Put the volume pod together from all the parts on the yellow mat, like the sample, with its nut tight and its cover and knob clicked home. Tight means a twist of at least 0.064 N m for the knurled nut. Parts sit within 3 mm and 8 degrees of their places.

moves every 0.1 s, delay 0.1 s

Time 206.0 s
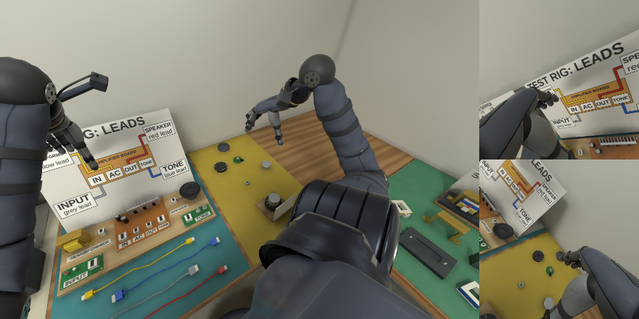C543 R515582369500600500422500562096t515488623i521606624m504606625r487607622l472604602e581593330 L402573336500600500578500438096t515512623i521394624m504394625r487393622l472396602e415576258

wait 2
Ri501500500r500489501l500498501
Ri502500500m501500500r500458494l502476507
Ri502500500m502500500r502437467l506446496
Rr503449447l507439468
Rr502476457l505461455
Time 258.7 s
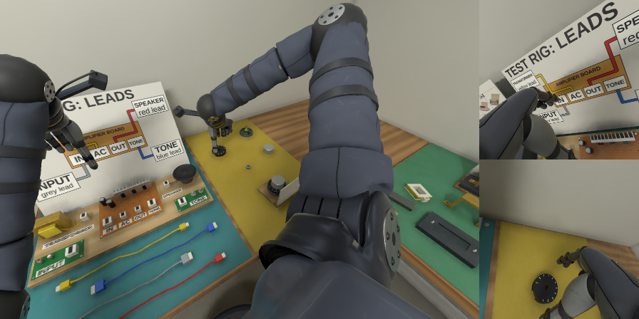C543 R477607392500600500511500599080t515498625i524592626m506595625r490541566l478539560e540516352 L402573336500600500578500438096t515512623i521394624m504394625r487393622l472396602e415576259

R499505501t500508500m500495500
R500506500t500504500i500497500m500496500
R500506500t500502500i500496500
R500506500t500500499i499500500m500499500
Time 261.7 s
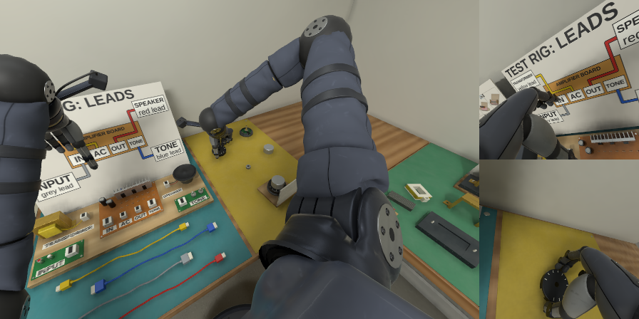C543 R476616393500600500511500599058t515511624i524583626m506585625r490540566l479539560e537520354 L402573336500600500578500438096t515512623i521394624m504394625r487393622l472396602e415576259

Rt501515498i499492499m500491499l501500497
Rt501514498i499492499m500491499r500500497
Rt500514498i500492500m500492499r500500497l501501497
hold
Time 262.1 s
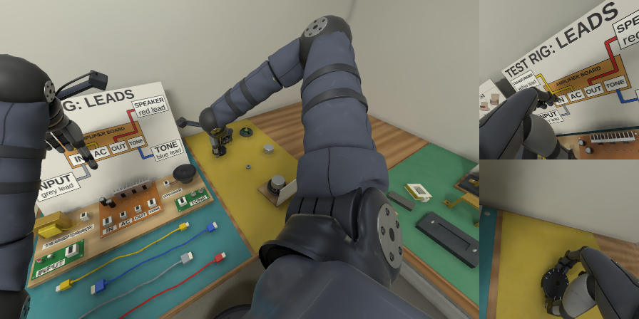C543 R476617393500600500511500599050t516515624i523581625m506581625r490540563l479539557e537520354 L402573336500600500578500438096t515512623i521394624m504394625r487393622l472396602e415576259

Rr500500497l500500498
Rr500500497l500500498
hold
Rt501514498r500501497l500501498
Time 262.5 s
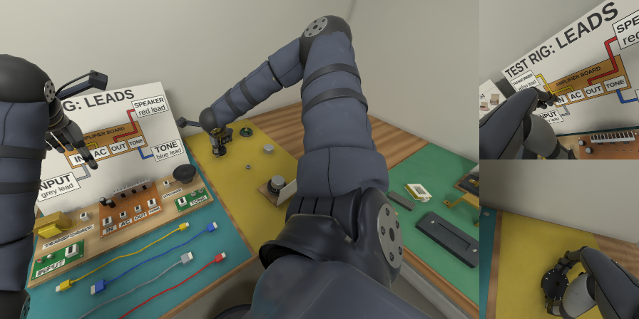C543 R476617393500600500511500599050t515515624i524580625m506581625r490540560l479539554e537520354 L402573336500600500578500438096t515512623i521394624m504394625r487393622l472396602e415576259

hold
hold
R500497500500498500500
R500494500500496500500r499501499l500501499
R500491500500494500500
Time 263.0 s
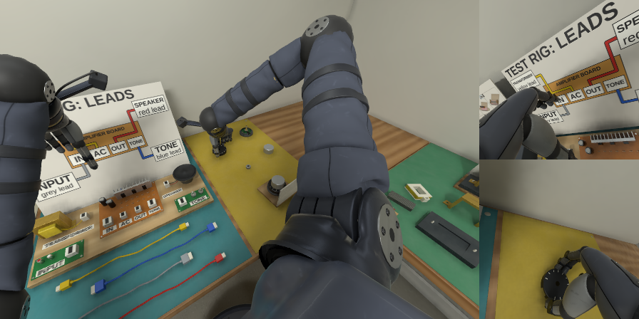C543 R476616393500600500509500600050t515515624i524580626m506581625r490541557l479540552e538520354 L402573336500600500578500438096t515512623i521394624m504394625r487393622l472396602e415576259

R501489500500493500500
R502487501500492500500
R502486502500491500500
R503485504500491500500
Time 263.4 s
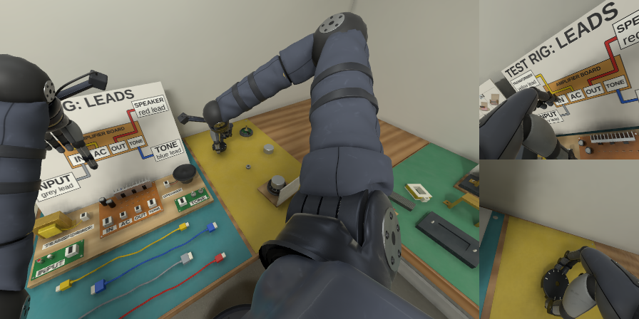C543 R477611393499600500498500600050t515515624i524580626m506581625r490542556l478541551e543519353 L402573336500600500578500438096t515512623i521394624m504394625r487393622l472396602e415576259

R504485506500491500500
R506487508500490500500
R508489508500489500500
R510490510500489500500
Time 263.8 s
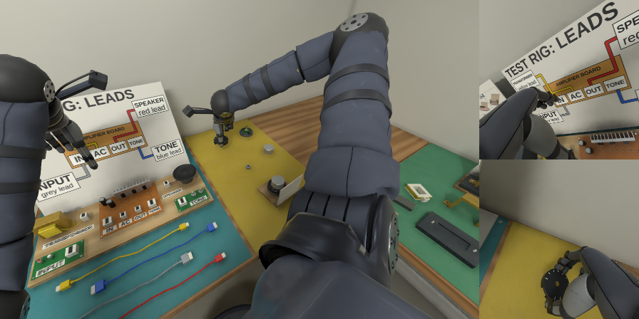C543 R479605396500600500484500599050t515515624i524580626m506581625r490542556l478541551e551519350 L402573336500600500578500438096t515512623i521394624m504394625r487393622l472396602e415576259

R511491511500488500500e520504495
R512493513500488500500
R512494515500488500500
R512495514500488500500
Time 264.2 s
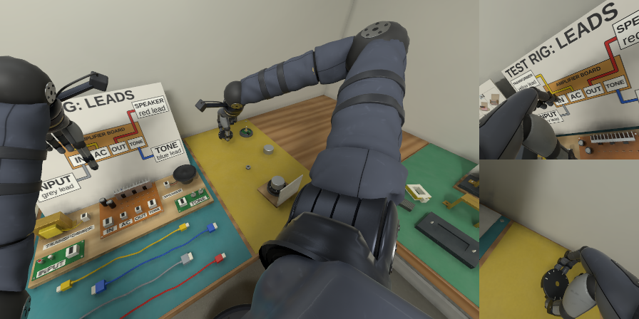C543 R484602401500600500467500594050t515515624i524580626m506581625r490542556l478541551e560522348 L402573336500600500578500438096t515512623i521394624m504394625r487393622l472396602e415576259

R512495514500488500500
R513496514500487500500
R513498515500487500500
R513499515501487500500
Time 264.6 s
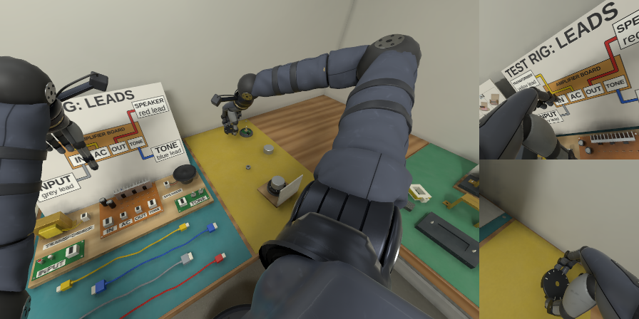C543 R490601408499600499448500585050t515515624i524580626m506581625r490542556l478541551e568528347 L402573336500600500578500438096t515512623i521394624m504394625r487393622l472396602e415576259

R513500515501487500500
R512500515500488499500
R512500515500488499500
R512500515500488500500
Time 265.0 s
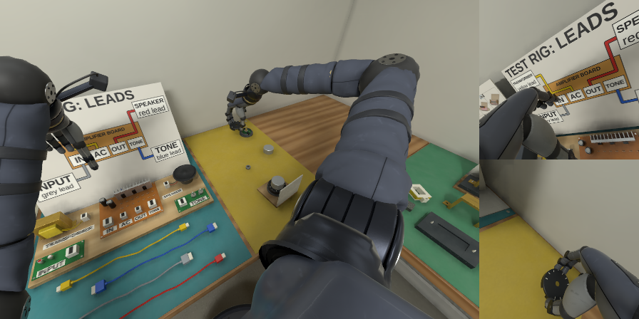C543 R495601415500600499433500574050t515515624i524580626m506581625r490542556l478541551e572536347 L402573336500600500578500438096t515512623i521394624m504394625r487393622l472396602e415576258

R512500515500488500500
R512501514500488500500
R511502513500489500500
R510503511501490500500
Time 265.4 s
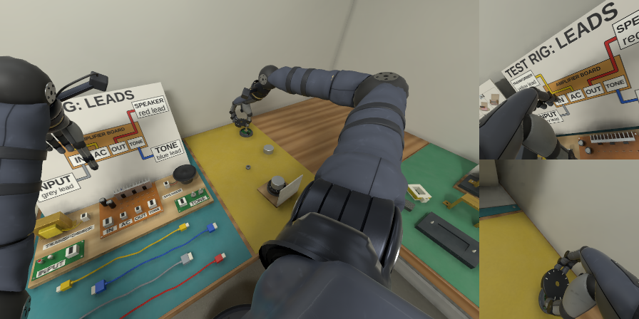C543 R500601420499600499422500563050t515515624i524580626m506581625r490542556l478541551e572542348 L402573336500600500578500438096t515512623i521394624m504394625r487393622l472396602e415576258

R510505510501490499500
R509507509500490500500
R506508507500491500500
R504510504500492500500
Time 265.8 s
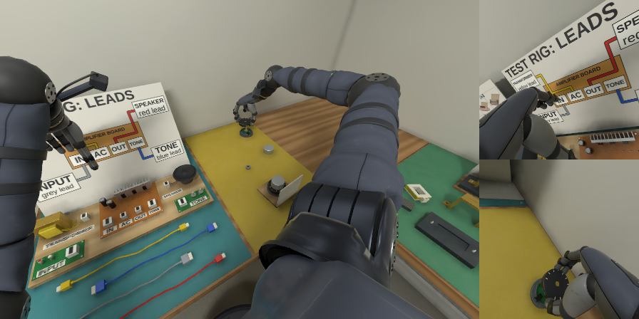C543 R504604424500600499414500551050t515515624i524580626m506581625r490542556l478541551e570543350 L402573336500600500578500438096t515512623i521394624m504394625r487393622l472396602e415576258

R502510502501493500500
R501510501501494500500
R501508501500495500500
R500504500500496500500
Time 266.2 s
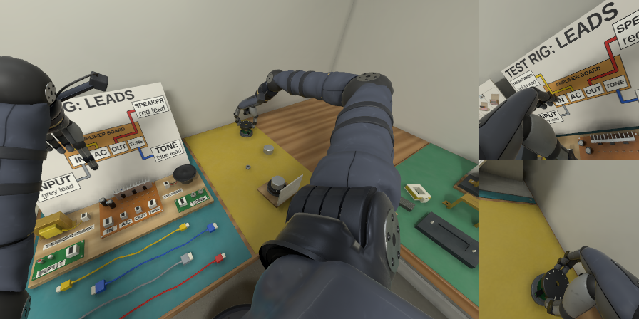C543 R504608425500600500409500542050t515515624i524580626m506581625r490542556l478541551e567544351 L402573336500600500578500438096t515512623i521394624m504394625r487393622l472396602e415576258

hold
R500500499500500500500
R500500499
hold
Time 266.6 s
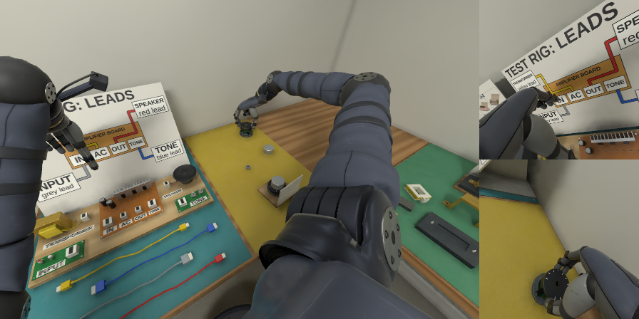C543 R505609425500600500408500540050t515515624i524580626m506581625r490542556l478541551e566544352 L402573336500600500578500438096t515512623i521394624m504394625r487393622l472396602e415576259

R501500499
R501500499499500501500t502514498i498493499m500492499r500501499
R501501498
R501501498499500501500
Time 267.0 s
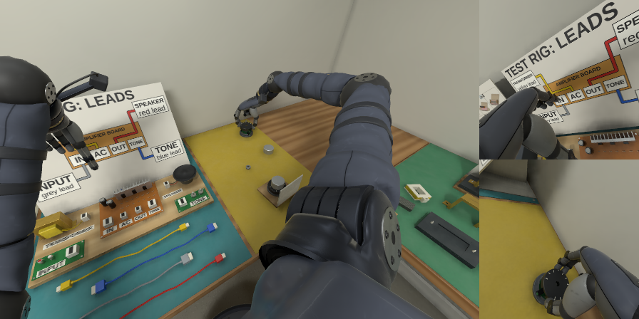C543 R505609425499600499408500540050t516515624i523580625m506580625r490542556l478541551e567544352 L402573336500600500578500438096t515512623i521394624m504394625r487393622l472396602e415576258

hold
hold
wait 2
R500499500501499500500
R499499500501498500500
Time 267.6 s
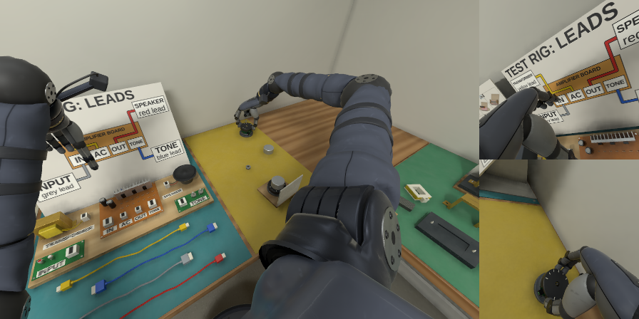C543 R505609425499600498408499540050t516515624i523580625m506580625r490543556l478541551e567544351 L402573336500600500578500438096t515512623i521394624m504394625r487393622l472396602e415576258

R499499499501498500500t499514498i500493499
hold
R500500500501499500500
R500500500
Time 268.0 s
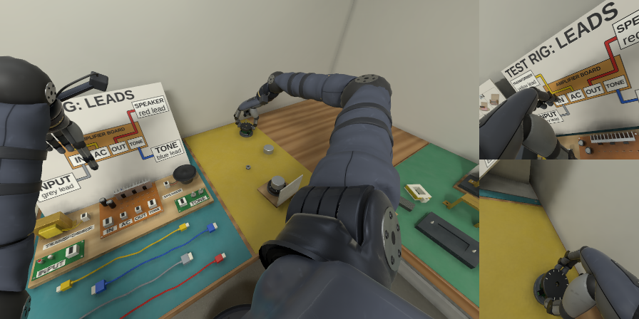C543 R505609424499600500407499538050t516515624i524580625m506580625r490543556l478541551e567545351 L402573336500600500578500438096t515512623i521394624m504394625r487393622l472396602e415576258

hold
hold
R500500500
R500501500
R500502500501500499500
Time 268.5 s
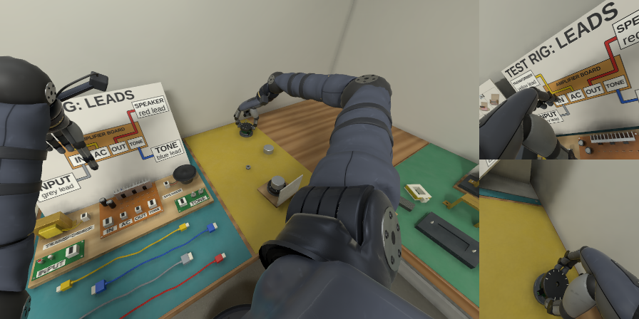C543 R505609425499600500407499537049t515515624i524579625m506580625r490543556l478541551e567545351 L402573336500600500578500438096t515512623i521394624m504394625r487393622l472396602e415576258

R500502500
R500502500
R500502500
hold
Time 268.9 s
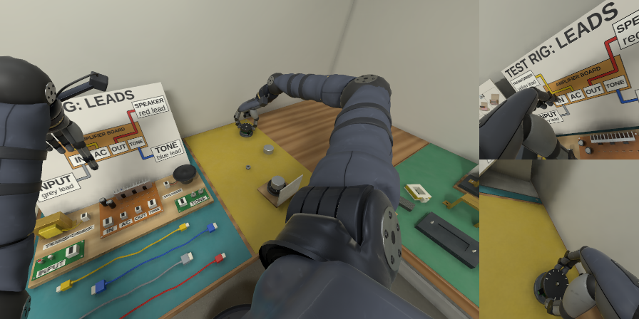C543 R505610425499600501407499537049t515515624i524579625m506580625r490543556l478541551e567545352 L402573336500600500578500438096t515512623i521394624m504394625r487393622l472396602e415576258

R500501500500501500500
R500502500
hold
R499501500
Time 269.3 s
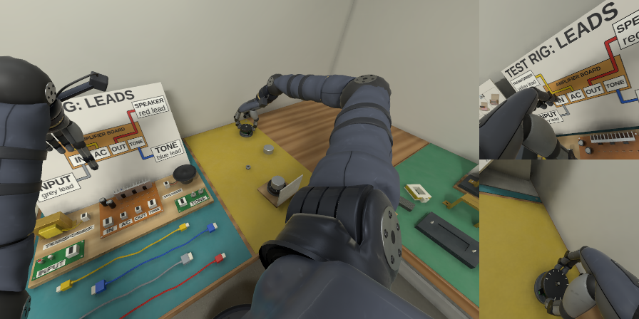C543 R505611425500600501408499538049t515515624i524579625m506580625r490543556l478541551e567545352 L402573336500600500578500438096t515512623i521394624m504394625r487393622l472396602e415576258

hold
R499501500501500499500
hold
R500500500500500500500
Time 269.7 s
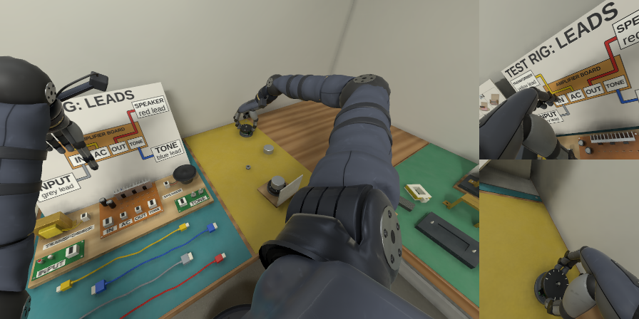C543 R504611425500600502408500538049t515515624i524579625m506580625r490543556l478541551e567545352 L402573336500600500578500438096t515512623i521394624m504394625r487393622l472396602e415576258

hold
hold
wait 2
R501500499
R501501499
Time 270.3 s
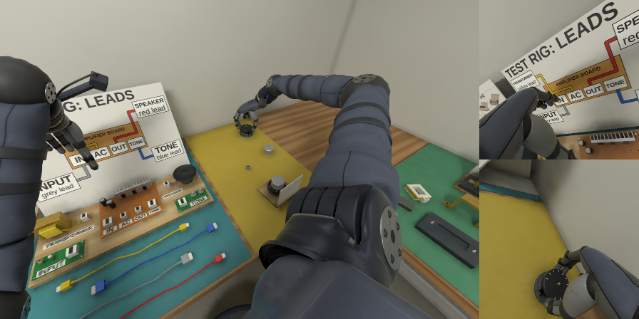C543 R504612425500600502408499538049t515515624i524579625m506580625r490543556l478541551e567545352 L402573336500600500578500438096t515512623i521394624m504394625r487393622l472396602e415576258

R501501499
hold
hold
hold
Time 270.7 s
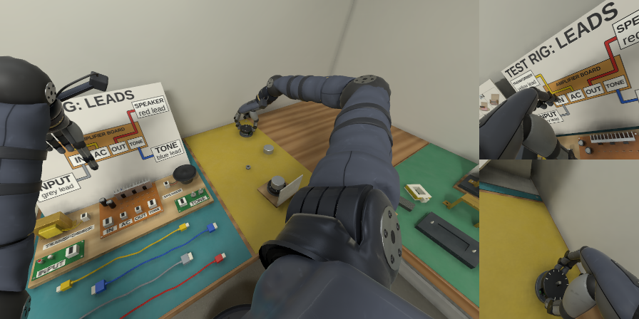C543 R505612425500600502408499538049t515515624i524579625m506580625r490543556l478541551e567545352 L402573336500600500578500438096t515512623i521394624m504394625r487393622l472396602e415576258

R500500499
R499500499
hold
R500500500
R500501500
hold
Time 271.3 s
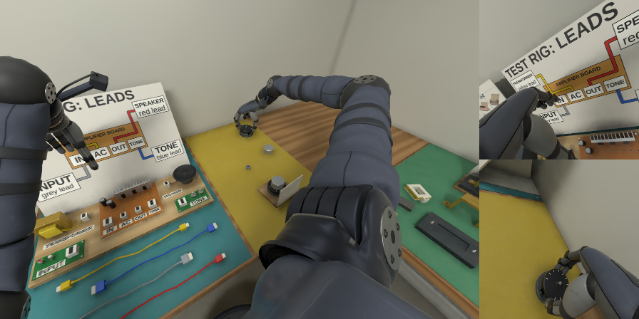C543 R505612425500600502408499538049t515515624i524579625m506580625r490543556l478541551e567545352 L402573336500600500578500438096t515512623i521394624m504394625r487393622l472396602e415576258

hold
R500500499
hold
hold
R500501500
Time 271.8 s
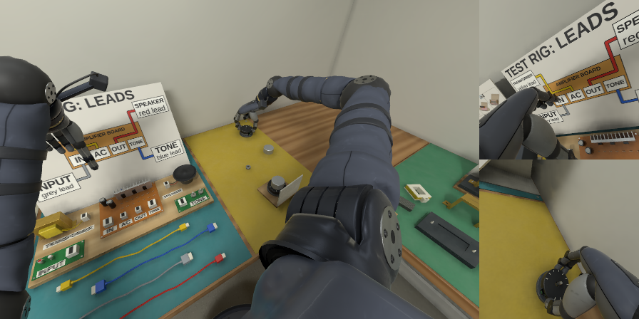C543 R505612425500600502408499538049t515515624i524579625m506580625r490543556l478541551e567545352 L402573336500600500578500438096t515512623i521394624m504394625r487393622l472396602e415576258

hold
hold
R500500499
R500501499
hold
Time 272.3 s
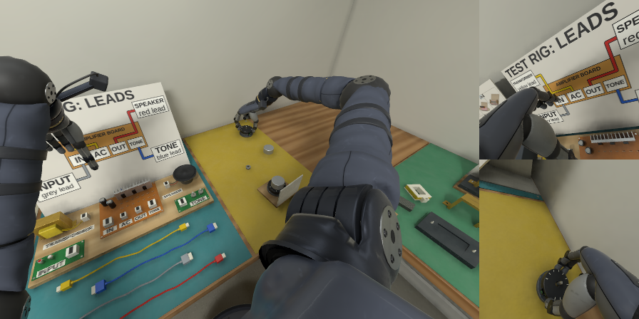C543 R505613424500600502408499538049t515515624i524579625m506580625r490543556l478541551e567545352 L402573336500600500578500438096t515512623i521394624m504394625r487393622l472396602e415576258

hold
R500500500t502514498i499494500m500492498
R500501500
hold
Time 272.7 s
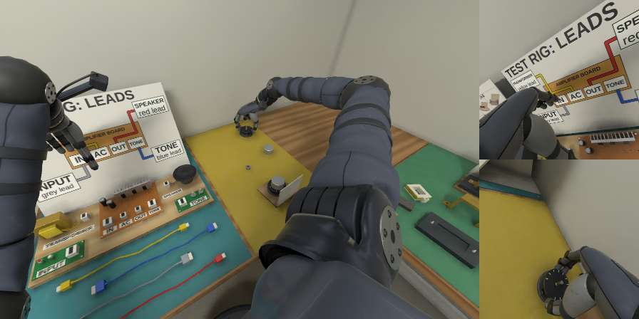C543 R505613424500600502408499538050t515515624i524580625m506580625r490543556l478541551e567545352 L402573336500600500578500438096t515512623i521394624m504394625r487393622l472396602e415576258

R500501500
R501501500
R501501500t499514498
R500502500
